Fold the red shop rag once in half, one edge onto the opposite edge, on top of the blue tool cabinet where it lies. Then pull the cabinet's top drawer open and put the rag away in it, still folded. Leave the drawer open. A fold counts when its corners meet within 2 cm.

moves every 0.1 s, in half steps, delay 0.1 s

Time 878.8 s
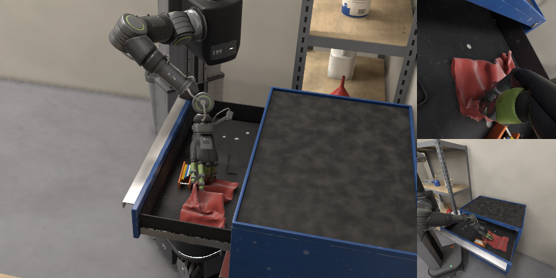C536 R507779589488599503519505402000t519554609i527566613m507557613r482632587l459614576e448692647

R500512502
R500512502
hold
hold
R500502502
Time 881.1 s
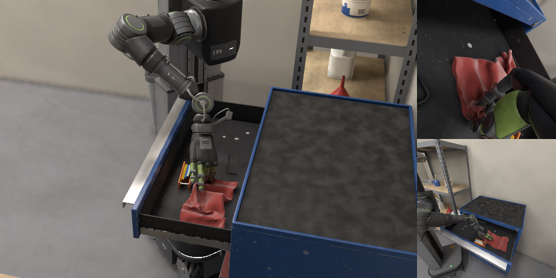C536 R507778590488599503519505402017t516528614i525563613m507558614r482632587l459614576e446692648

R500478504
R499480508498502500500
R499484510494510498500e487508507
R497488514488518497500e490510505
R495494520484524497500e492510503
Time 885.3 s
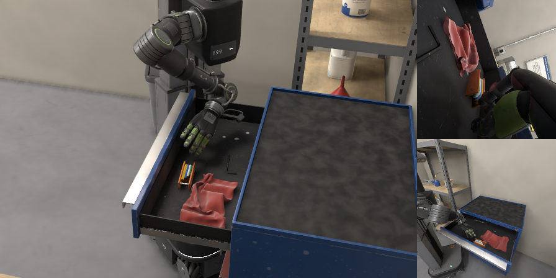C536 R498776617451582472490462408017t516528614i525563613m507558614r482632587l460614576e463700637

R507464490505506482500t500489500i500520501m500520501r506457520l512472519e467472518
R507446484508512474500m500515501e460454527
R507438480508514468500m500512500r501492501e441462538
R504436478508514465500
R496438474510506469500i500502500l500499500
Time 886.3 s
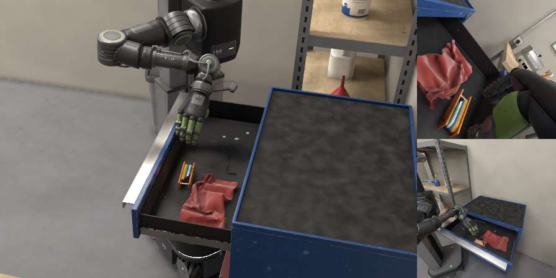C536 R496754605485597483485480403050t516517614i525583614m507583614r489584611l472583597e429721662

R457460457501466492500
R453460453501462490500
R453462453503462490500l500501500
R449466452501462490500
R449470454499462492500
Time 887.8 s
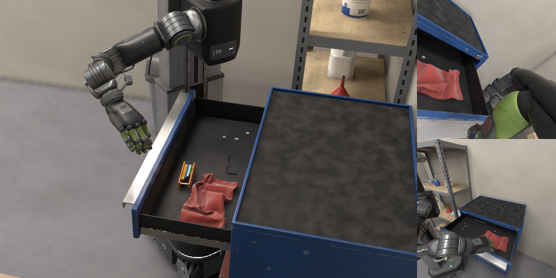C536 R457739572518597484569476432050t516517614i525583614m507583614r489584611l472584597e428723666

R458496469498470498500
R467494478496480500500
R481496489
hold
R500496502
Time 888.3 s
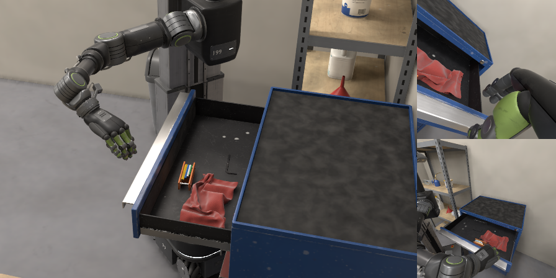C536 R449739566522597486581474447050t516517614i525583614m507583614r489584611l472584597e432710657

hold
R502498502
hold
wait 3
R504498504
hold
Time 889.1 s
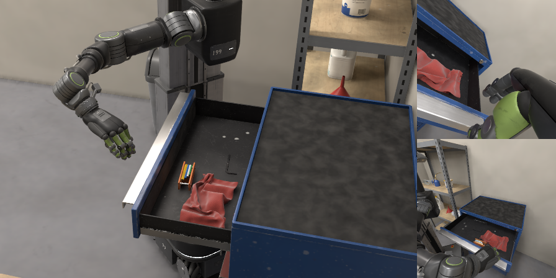C536 R449739566521597486581474447050t516517614i525583614m507583614r489584611l472584597e432710657

R504498504
hold
hold
Rt500502500i500497500m500497500r500496500l500498501
Ri501490500m500492501r500491501l499492502
Ri502491501m501493502l498488502
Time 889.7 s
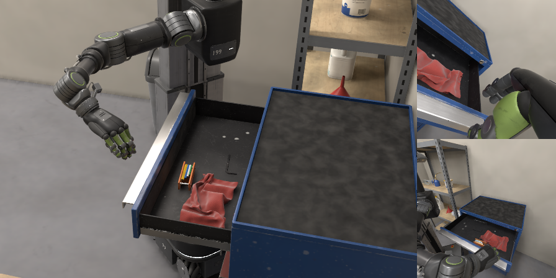C536 R449739566521597486581474447046t516518614i525580614m507581614r489581611l471582598e432710658

Rm501493501r500492501l498488502
Ri501494500m500493501r500491500l499488501
Ri499490499m500492500r500491500l501488500
Ri499490499m499492500r500490499l502489499
Ri499491499m499491499r500490499l503489498
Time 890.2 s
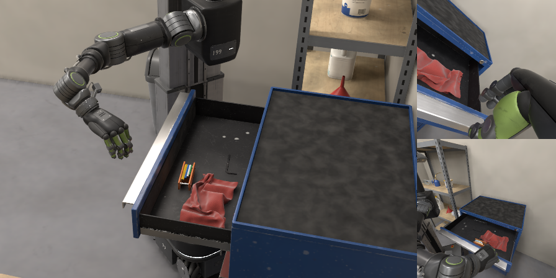C536 R449739566521597486580474447033t516519614i526566613m507569616r489567612l470563599e432710658

Ri499493499m499491499r500490498l503489497
Rm500492498r499490498l503489497
Rm500495499l503491496
Rl502494497
hold
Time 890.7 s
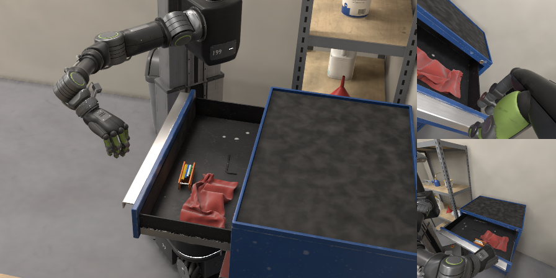C536 R449739566521597486580474447024t516519614i525559612m507560614r488555609l475548595e432710658

R512500497500500502500l501497498
R533504488498498504500l501497498
R556510478497498510500l501497498
R574514471497500512500l500498498
R583514466497500514500t500499500
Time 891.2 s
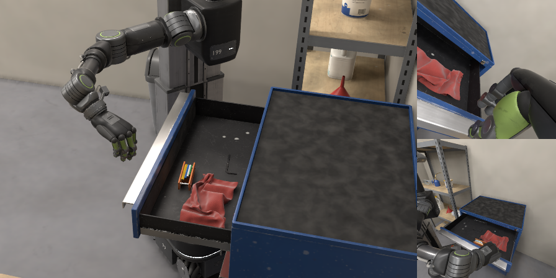C536 R457741562517597485582478447024t516519614i525559612m507559614r488554609l476544592e434707655

R583514466497500514500l500499498
R583514464497500514500l501499498
R585516464497500514500t500499500
R581520465497500514500
R572528471497500512500
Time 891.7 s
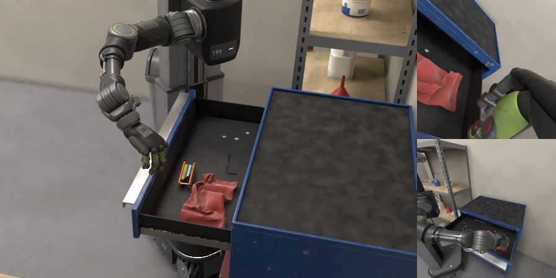C536 R477745553505599484584487448025t516518614i525559612m507559614r488554609l476542589e444699647

R558536476497500510500
R541544483497500508500
R529550488495500508500
R521554493
R518554495498500506500
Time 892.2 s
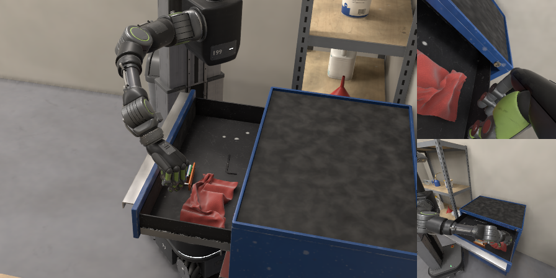C536 R487756548498598482585492448025t516518614i525559612m507559614r488554609l476542589e452700642

R516554495498500506500
R517554493498500506500
R517556493498500506500
R514552495
R514546497498500504500
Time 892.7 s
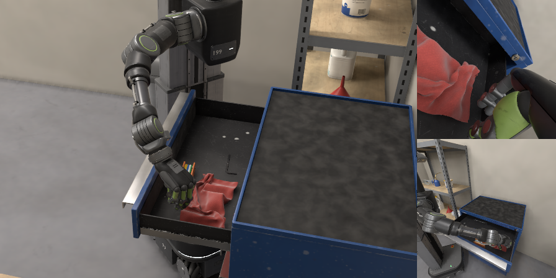C536 R490770546494598481586496448025t516518614i525559612m507559614r488554609l476542589e458705638

R510532499498500504500
R508516501
hold
hold
hold
R500498502
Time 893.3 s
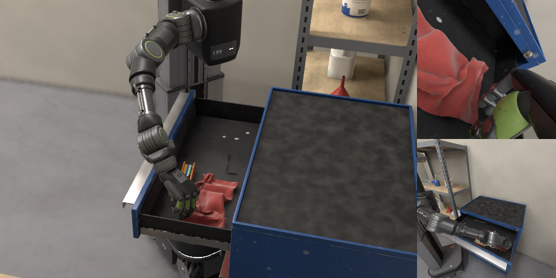C536 R492775545492598480586497448025t516518614i525559612m507559614r488554609l476542589e460707637

R500500502
R500508502
R502516504502500502500
R502522504
R502522502502500504500
R500522502
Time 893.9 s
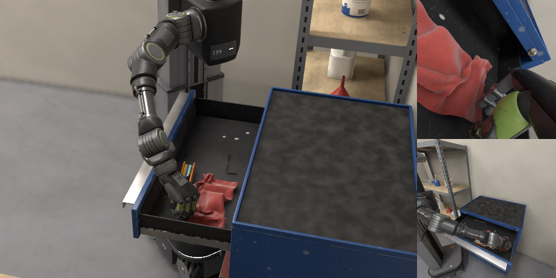C536 R492779546491598481586498448025t516518614i525559612m507559614r488554609l476542589e462709636

R502520502502500502500
R500514502
hold
R502498504
hold
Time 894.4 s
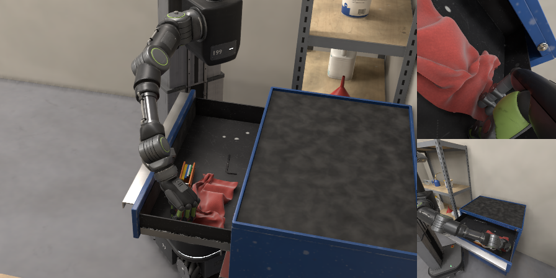C536 R492782545490598482586500448025t516518614i525559612m507559614r488554609l476542589e464712636

hold
R500498502
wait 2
R502498502502502504500
R502496502502502506500
R502496502503502508500
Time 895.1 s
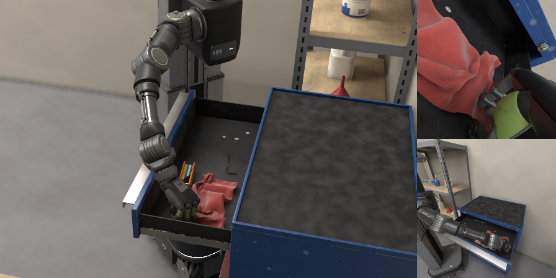C536 R492782545488598483585501448025t516518614i525559612m506559614r488554609l476542589e465711636

R500496502504502506500
hold
hold
hold
hold
hold
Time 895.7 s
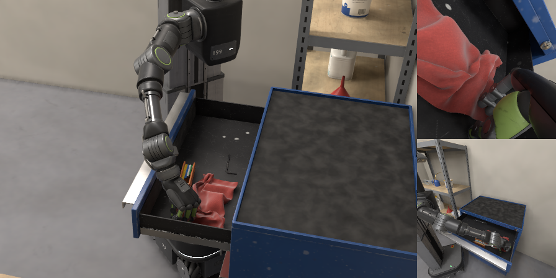C536 R492782545485598485585505447025t516518614i525559612m507559614r488554609l476542589e466711635

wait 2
Rt499514501i500497499m500495497
Rt498513501
Rt500520499
Rt503524495i500502500
Rt505525493
Rt505524492
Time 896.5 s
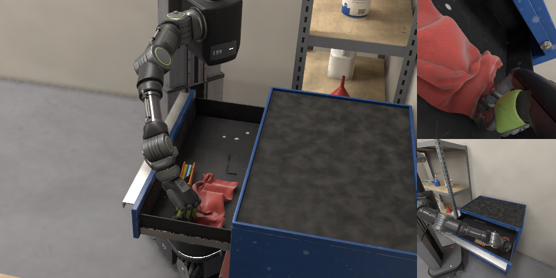C536 R492782545485598485585505447000t517543612i524554610m507554612r488554609l476542589e466711635

Rt505522491
Rt505521491
hold
hold
Rt504516492i500499500
Rt499488503i500501501m500504502
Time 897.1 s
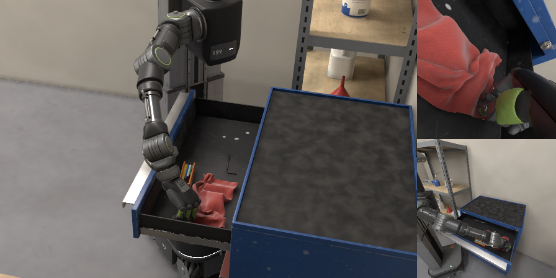C536 R492782545485598485585505447000t518550611i525559612m507557613r488554609l476542589e466711635

Rt501487503
Rt501487503
Rt500485502
Rt498484501
Rt497483501
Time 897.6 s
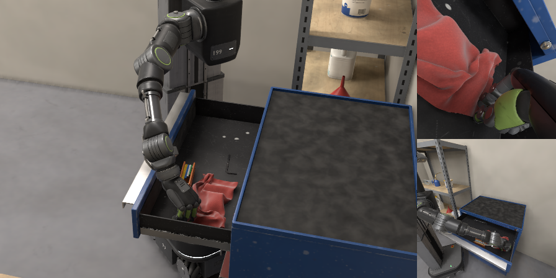C536 R492782545485598485585505447009t518535614i525558612m507560614r488554609l476542589e466711635

Rt497485500
hold
Rt499495500
Rt500499500
hold
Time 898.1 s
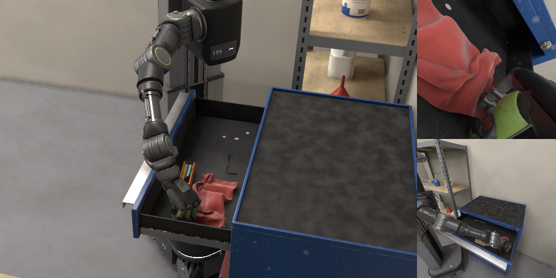C536 R492782545485598485585505447025t515518614i525558612m507560614r488554609l476542589e466711635

Rt501502500
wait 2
R500498504498498496500t500501500
R500498504497498490500
R498500504495498488500
R498500504495498490500
R500498504496498494500
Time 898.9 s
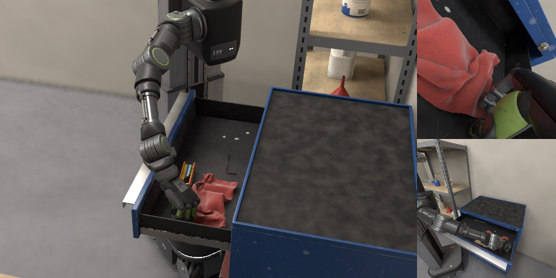C536 R491782545491598483585499448024t516520614i525559612m507560614r488554609l476542589e464712636

Rt499497500
R500500502t499494500
Rt499490500
Rt499488500
Rt500516500i501500500m500498500
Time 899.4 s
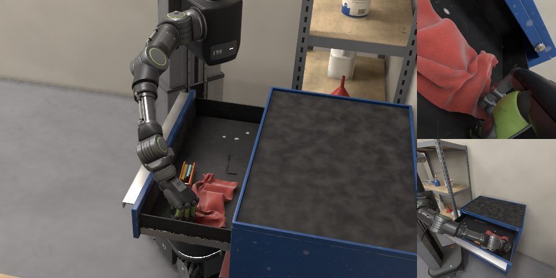C536 R491782545493598482586497448029t515515614i525559612m507561614r488554609l476542589e463712636

Rt497518500
Rt494520500
Rt493511499
Rt496506499i500501500
Rt502505499
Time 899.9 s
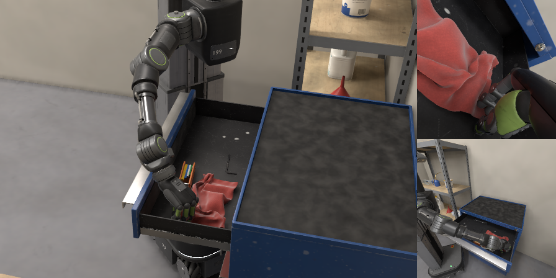C536 R491782545493598482586497449012t508530615i525557611m507559614r488554609l476542589e463712636

Rt506503500
Rt507502501i500503501
hold
hold
Rt503501500
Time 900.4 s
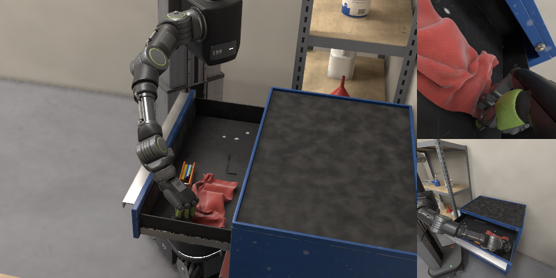C536 R491782545493598482586497448009t513533615i525558612m507558614r488554609l476542589e463712636

R502500502502500500500t504500500
R502498502504500504500t505500500
R504498502504502506500t505500500
Rt503500500
Rt501504500
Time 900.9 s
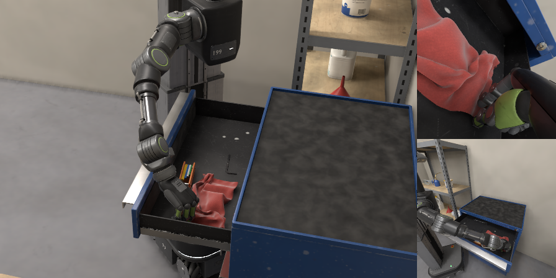C536 R491782545490598484585500448009t518534615i525559612m507558614r488554609l476542589e465712636

Rt498508499
Rt495510498
Rt493510497
R500498502t498506498
Rt502503499
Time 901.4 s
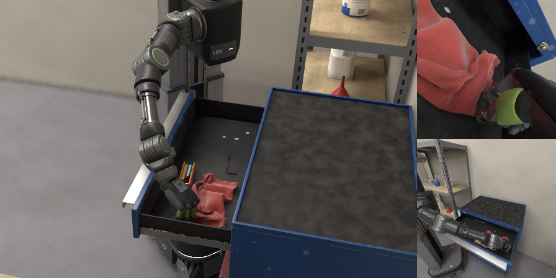C536 R492782545490598484585500448000t513543613i525559612m507558614r488554609l476542589e465712636

Rt504501500
Rt508518492
Rt507521490
Rt506519490
hold
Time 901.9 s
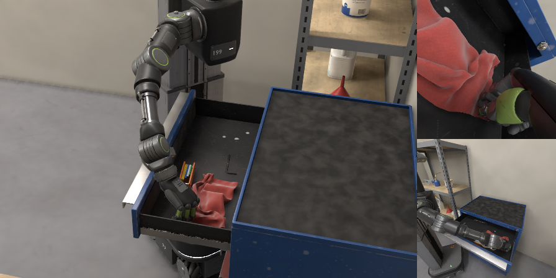C536 R491782545490598484585500448000t518552610i525562613m507559615r488554609l476542589e465712636

hold
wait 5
R502494502502500504500
R502490502504500506500
R502488502505502508500
R502488502505502508500
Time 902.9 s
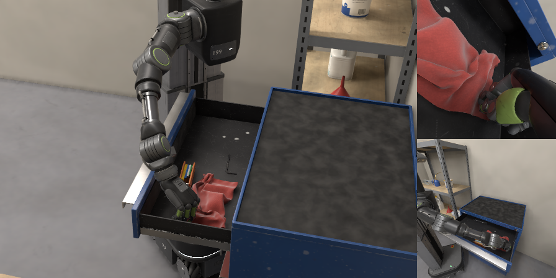C536 R491781545487598485585503448000t519554609i526563613m507560615r488554609l476542589e466711635

hold
hold
hold
Rt498488505i499494499m500501500r500495497l502498497
Rt500485504r500493496
Rt501484504r500493496l502498497
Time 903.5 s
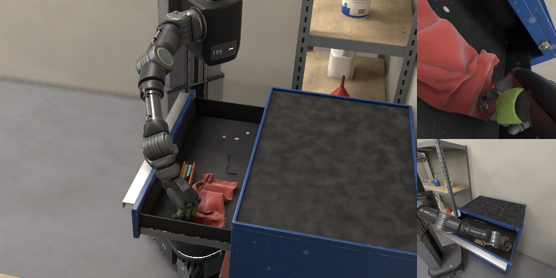C536 R491780545484598487585507447000t518550611i526561612m507560615r488552608l477541588e468711635

Rt502486503i499496499r500495496l501498497
Rt500482503r500496497l500498497
Rt498480502r500497497
Rt498483501r500497497l500499497
Rt498486500i500501500r500498497l499499497
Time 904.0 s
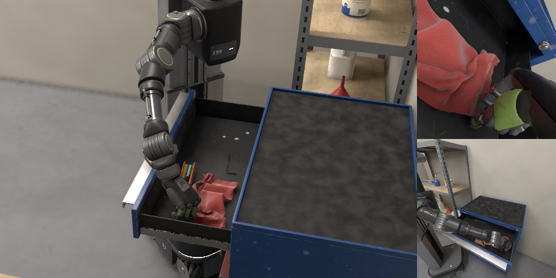C536 R491780545484598487585507447017t518525615i524556611m507561615r488545603l478539584e468711635

Rt498487499r500498497l499499497
Rt499489499r500498497l499499498
Rt499493499i501504501r500498497
Rt499495499r500498497
Rt499495499r500498497
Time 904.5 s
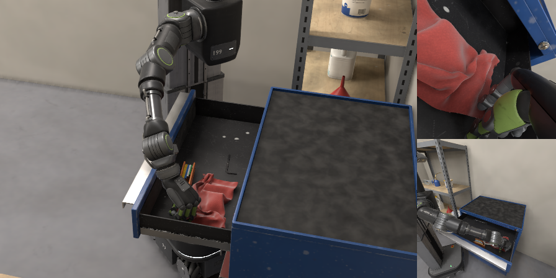C536 R491780545484598487585507447032t516509615i524554611m507561615r488541598l477537580e468711635

R508498503t499495500r500499497
R520498503t499495500r500499497
R526500502t499495500r500499497
R524502502t500500499r500499497
R514506503t501504500
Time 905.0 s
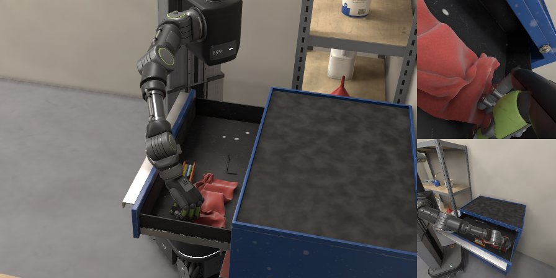C536 R495781545484598487585507447039t515503615i525556611m507561615r488539593l477537580e470711635

R506510502t501507499
R502510504t501506499
R500506504t501504499
hold
Rm500501500
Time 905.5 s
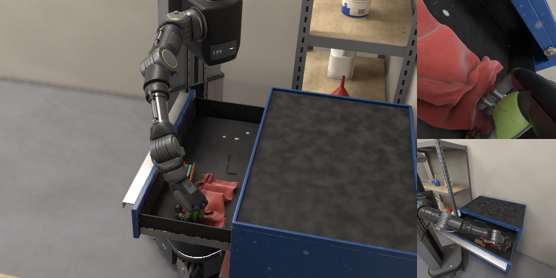C536 R496782545484598487585506447031t516511613i525556611m507559614r488539592l477537580e471712634

hold
Ri500501500
Ri500502501
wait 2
Ri500499500
Ri500498499
hold
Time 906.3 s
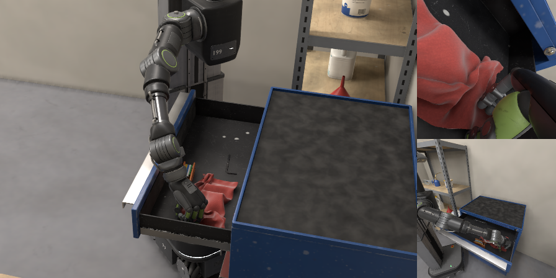C536 R496782545484598487585506447031t516511613i525556611m507560614r488539592l477537580e471712634

Ri500501500
Ri501505502
hold
Ri501504501
Ri500500499
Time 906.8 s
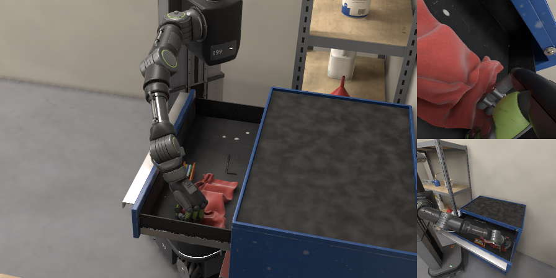C536 R496782545484598487585506447031t516511613i525556611m507560614r488539592l477537580e471712634

Ri499498499
Ri499496498
Ri499494497
hold
Ri500496498
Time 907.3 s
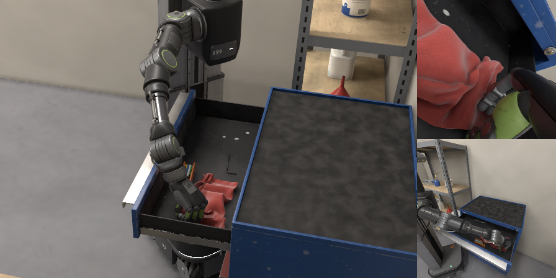C536 R496782545484598487585506447028t516511613i524550608m507560614r488539592l477537580e471712634

Ri500496498
Ri499497498
R500498502
R500490504i499499498
R500482504i500498498
R500482504i500498498
Ri500497497
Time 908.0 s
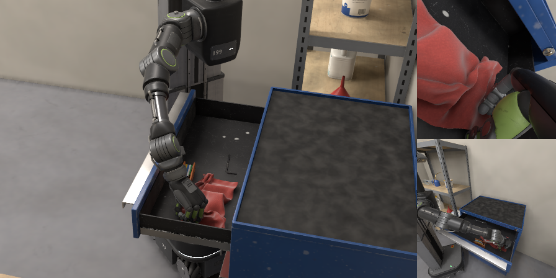C536 R496781545484598487585507447026t516511613i523546604m507560614r488539592l477537580e470710635

hold
Ri500498497
Rt500504500i500499499
Rt500501500i500498497
R500496502t500499500
Rt500498500i500498497
Ri499499497
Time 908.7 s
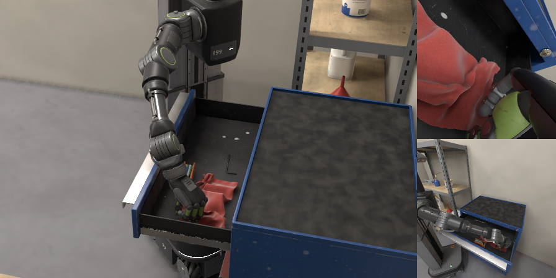C536 R496780545484598487585507447023t516511613i522540597m507560614r488539592l477537580e470710635

Ri499499497
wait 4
R502504504
R502510504
R502512504
R502510502
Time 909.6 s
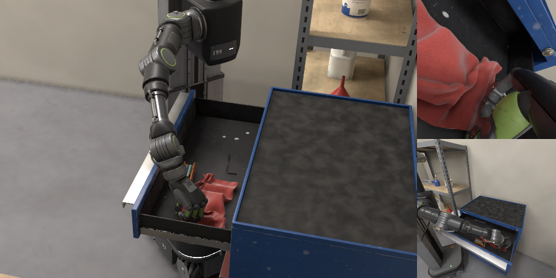C536 R496782545484598487585507447023t516511613i522540595m507560614r488539592l477537580e470711634

hold
R500502502
hold
hold
R496492504
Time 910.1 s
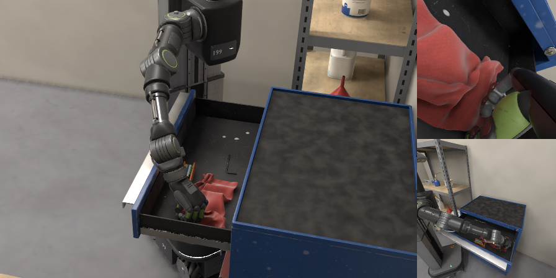C536 R496783545484598487585507447022t516511613i522540595m507559614r488539592l477537580e471712634

R492486505
R479486507
R469490508
R465496510
R469500508
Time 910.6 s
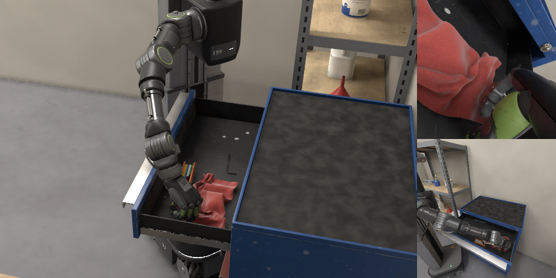C536 R491781546484598487585507447023t516511613i522540595m507560614r488539592l477537580e466710635

R481506507
R494512504
R500510502
hold
hold
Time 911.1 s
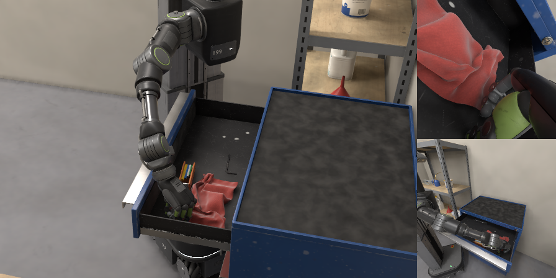C536 R489783546484598487585506447023t516511613i522540595m507559614r488539592l477537580e466711635

R498492504
R494486504
R486486505
R480494505
R484504505
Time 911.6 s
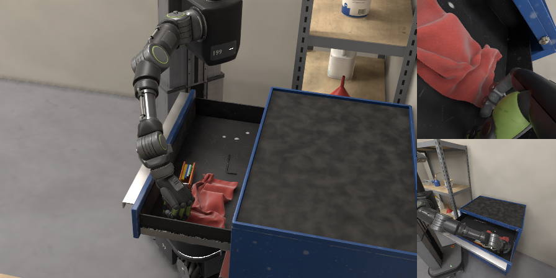C536 R486781547484598487585507447023t516511613i522540595m507560614r488539592l477537580e464710636

R494512504
hold
R502504502
hold
Rm500502501
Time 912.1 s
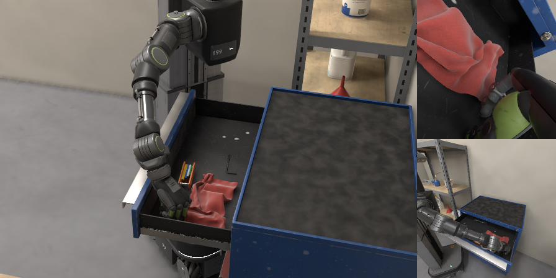C536 R485783547484598487585507447023t516511613i522540595m507559614r488539592l477537580e464711636

Rm499503502
R502494504m499504502
R500484504m499505502
R504480506m500505502
R507480515m501500500
R512488527m501497499
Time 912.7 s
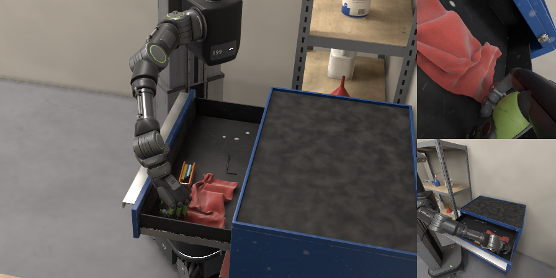C536 R486780548484598487585507447025t516511613i522540595m506564616r488539592l477537580e462708637

R516492535
R517496537
R519498537m500499499e467482518
R518498535e471484518
R518498535
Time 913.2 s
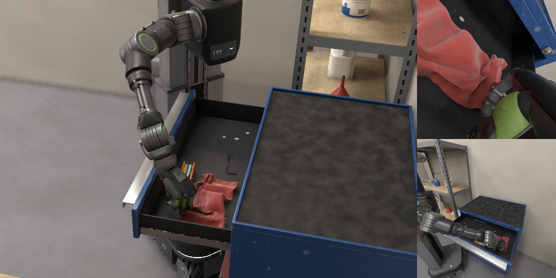C536 R490780556484598487585507447023t516511613i522540595m507561614r488539592l477537580e454702640

R517496537
R517498537
R514500529
R509508519
R503514508
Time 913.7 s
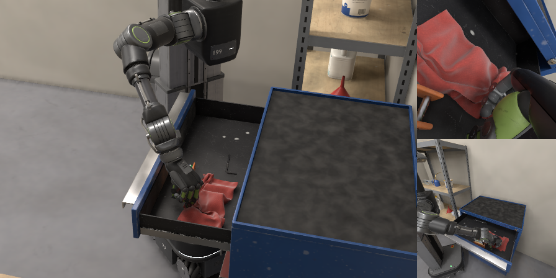C536 R493780563484598487585507447023t516511613i522540595m507561614r488539592l477537580e451698643

R502518504
R500514502
R500506502
hold
hold
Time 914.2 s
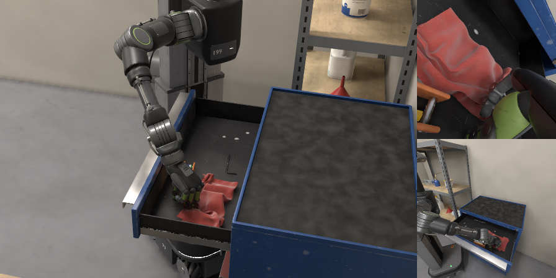C536 R493782563484598487585506447023t516511613i522540595m506559613r488539592l477537580e451699642

hold
R500494504
R498482504
R498474502
R500470502500502500500
R500472502498506498500
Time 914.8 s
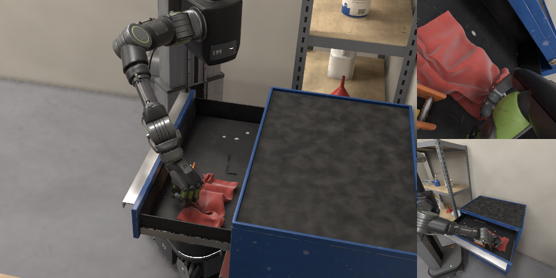C536 R493779563484598487584507447023t516511613i522540595m507560614r488539592l477537580e450697643

R498476502498512496500
R496480504496520494500
R494478504495528492500
R494476504493534491500
R492474501493536489500
